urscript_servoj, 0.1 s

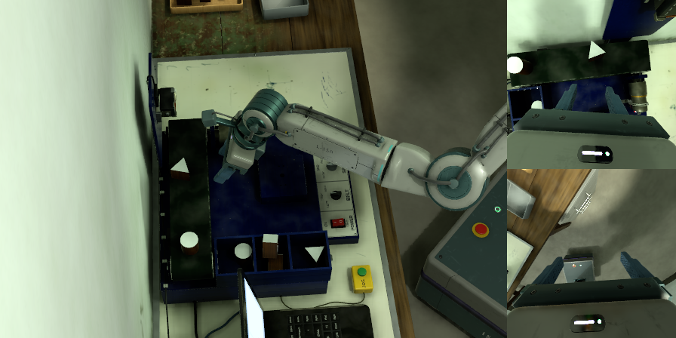R joints 48 0 68 0 -116 0, 725 -239 1111, 0 0 -100, 0 -100 0, 110. L joints 12 47 71 37 -66 22, 571 682 958, 35 22 -91, 55 -83 1, 54. Torso joints 943. Camera -93 1339 2386, 36 -41 -84, -75 -66 0
servoj([0.8362, 0.0006, 1.1851, -0.0007, -2.0190, -0.0001]) # right
rq_move(0) # right
servoj([0.2088, 0.8120, 1.2479, 0.6383, -1.1519, 0.3858]) # left
rq_move(129) # left
set_torso([0.943])

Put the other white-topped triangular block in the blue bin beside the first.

servoj([0.3322, 0.7615, 1.1069, 0.5954, -1.1283, 0.2699]) # left
